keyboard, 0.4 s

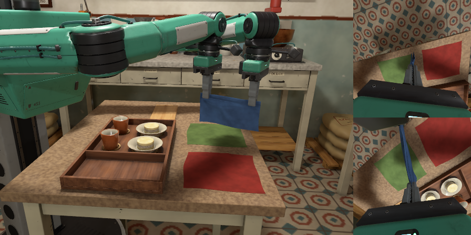R 97 220 838, 0 100 0, -50 0 -87, 2. L 223 221 765, 0 100 0, -50 0 -87, 2. Base. Camera 373, 0 34 94, 100 -1 0

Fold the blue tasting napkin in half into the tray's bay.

R> x2 L> x2
